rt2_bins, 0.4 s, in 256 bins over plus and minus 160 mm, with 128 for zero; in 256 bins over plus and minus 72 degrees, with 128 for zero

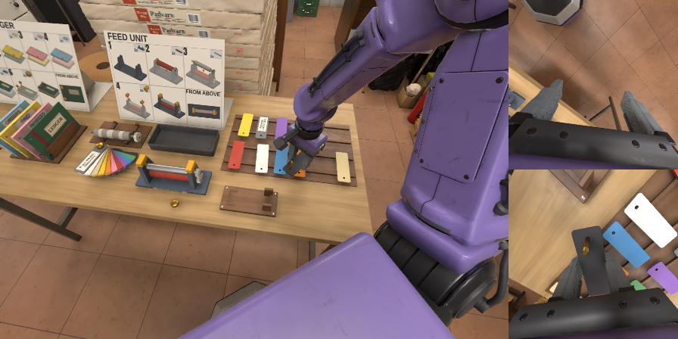R 398 -327 90, 0 0 -100, 95 30 0, 39. L 371 415 254, 0 0 -100, 0 100 0, 94. Base. Head -27 56. Camera 113 -33 617, 50 -25 -83, -45 -89 0

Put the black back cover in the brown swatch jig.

0 130 159 129 128 128 102 162 128 128 128 128 128 128 0 128 128 128 128 128
